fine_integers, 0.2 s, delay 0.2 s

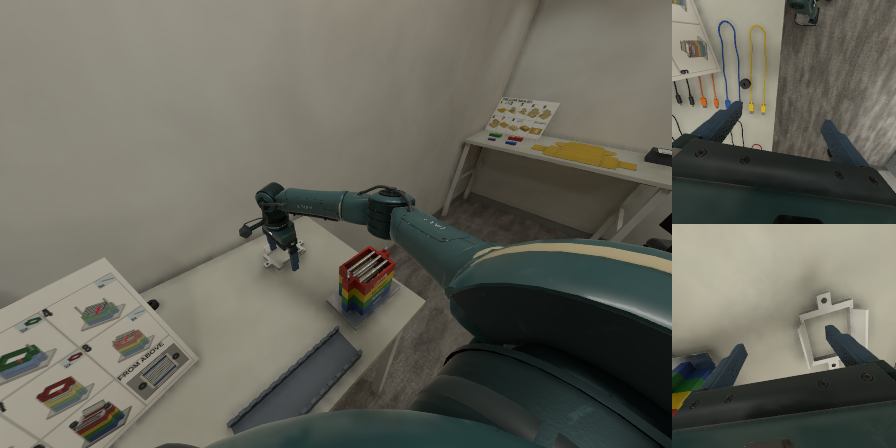R 590 -209 85, 0 0 -100, 99 14 0, 110. L 131 459 227, 0 0 -100, -100 0 0, 110. Base. Head -36 37. Camera 99 -51 581, 64 -47 -61, -59 -81 0
59031,-20860,8472,20554,23751,-28,10979,13131,45866,22741,-22149,22248,-21,11000,0,0,0,-6285,6504

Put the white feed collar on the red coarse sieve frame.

59037,-20841,8509,20554,23754,-29,10979,13144,45894,22725,-22153,22250,-12,11000,4200,-4147,1047,-6284,6505
